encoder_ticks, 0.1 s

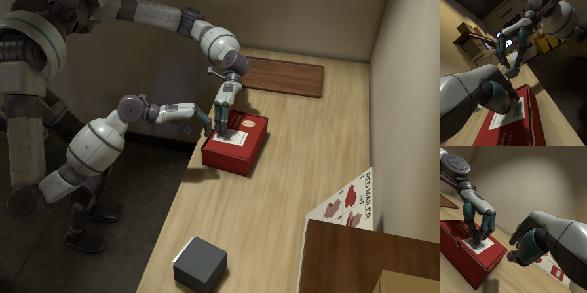R joints 41 40 -12 139 19 -63 30, 662 -191 976, 56 14 -82, 80 19 57, 16, tips 21 39 154, 30 76 155, 6 76 154. L joints 91 37 -67 98 107 -47 -46, 703 -70 908, 2 -42 -91, -5 91 -42, 0, tips 21 -57 150, 31 -67 155, 6 -61 153. Torso joints 401. Base. Camera 969 -1324 1979, -15 72 -67, 97 23 2
2512,2508,1908,3627,2263,1329,2392,16,21,39,154,30,76,155,6,76,154,3083,2468,1282,3167,3270,1518,1527,0,21,-57,150,31,-67,155,6,-61,153,401,0,0,2048

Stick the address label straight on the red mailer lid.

2512,2507,1907,3626,2262,1329,2392,17,21,39,154,30,76,155,6,76,154,3069,2471,1283,3169,3269,1520,1517,0,24,-73,144,29,-48,147,7,-56,151,401,0,0,2048
